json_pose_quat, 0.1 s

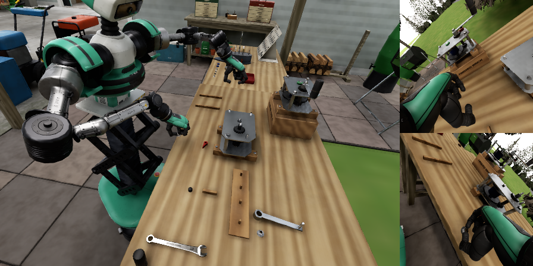R 362 -64 880, 0 0 -100, 76 65 0, 3, tips 18 33 106, 18 58 108, 7 44 67, -10 41 60, -21 40 54. L 516 253 1025, 1 -3 -100, -97 -24 0, 20, tips 16 -22 107, 17 -70 107, 6 -43 74, -10 -40 66, -21 -39 60. Base. Camera 662 -687 1447, -24 74 -62, 93 35 5
{"right": {"position": [0.362, -0.064, 0.880], "rotation": [0.001, 0.418, 0.909, 0.000], "gripper": 0.003, "thumb": [0.018, 0.033, 0.106], "index": [0.018, 0.058, 0.108], "middle": [0.007, 0.044, 0.067], "ring": [-0.010, 0.041, 0.060], "little": [-0.021, 0.040, 0.054]}, "left": {"position": [0.516, 0.253, 1.025], "rotation": [0.008, 0.788, -0.616, 0.010], "gripper": 0.020, "thumb": [0.016, -0.022, 0.107], "index": [0.017, -0.070, 0.107], "middle": [0.006, -0.043, 0.074], "ring": [-0.010, -0.040, 0.066], "little": [-0.021, -0.039, 0.060]}, "base": [0.000, 0.000, 0.000]}

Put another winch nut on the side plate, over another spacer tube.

{"right": {"position": [0.362, -0.064, 0.888], "rotation": [0.001, 0.418, 0.908, 0.000], "gripper": 0.001, "thumb": [0.018, 0.034, 0.105], "index": [0.019, 0.055, 0.106]}, "left": {"position": [0.507, 0.282, 1.024], "rotation": [0.002, 0.791, -0.612, 0.004], "gripper": 0.015, "thumb": [0.016, -0.025, 0.106], "index": [0.017, -0.069, 0.107], "ring": [-0.010, -0.040, 0.065], "little": [-0.021, -0.039, 0.059]}}
